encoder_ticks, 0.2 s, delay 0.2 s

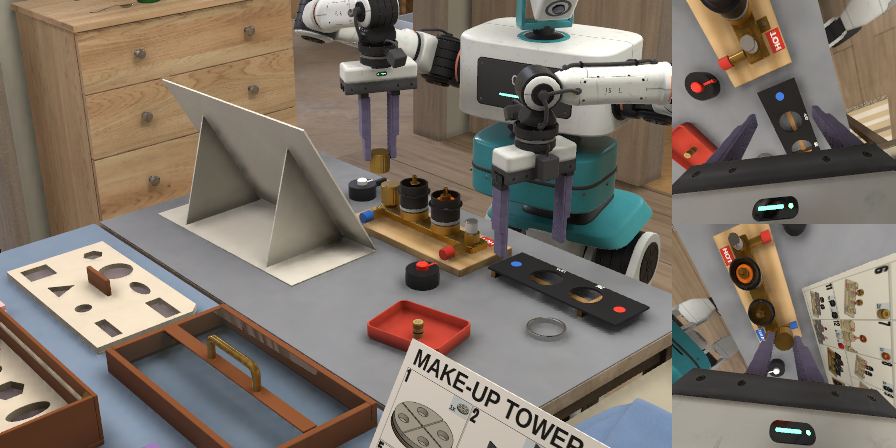R joints 117 29 -90 89 114 -103 13, 448 -126 150, -1 -1 -100, 76 -65 0, 35. L joints 117 38 -107 91 111 -90 -68, 487 201 72, 0 0 -100, -89 47 0, 102. Torso joints 205. Base. Camera 1863 887 791, -72 -57 -41, -61 79 -3
3375,2379,1023,3064,3341,873,2199,35,3381,2484,834,3085,3313,1019,1275,102,205,0,0,2048

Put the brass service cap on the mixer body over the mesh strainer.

3374,2177,1035,2911,3347,887,2249,29,3362,2570,794,3071,3271,1039,1321,102,205,0,0,2048
